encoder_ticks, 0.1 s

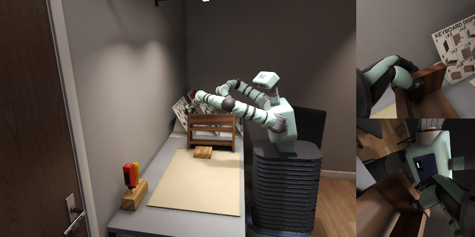R joints 122 60 -85 110 -50 94 30, 345 -40 257, 0 43 -90, -100 -1 0, 12, tips 8 25 104, 17 49 106, 4 50 106. L joints 122 39 -93 69 -101 57 -125, 672 -29 260, 1 -42 -91, -100 -1 0, 12, tips 13 -29 104, 20 -53 106, 4 -54 105. Torso joints 170. Base. Camera 345 1796 821, 21 -93 -31, -98 -21 -4
3432,2736,1084,3300,1483,3113,2394,12,8,25,104,17,49,106,4,50,106,3438,2489,992,2828,899,2694,630,12,13,-29,104,20,-53,106,4,-54,105,170,0,0,2048

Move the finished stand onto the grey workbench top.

3432,2716,1084,3292,1483,3101,2404,0,16,54,92,16,30,98,4,39,101,3430,2500,990,2840,898,2691,629,0,16,-53,93,17,-34,98,4,-44,101,170,0,0,2048
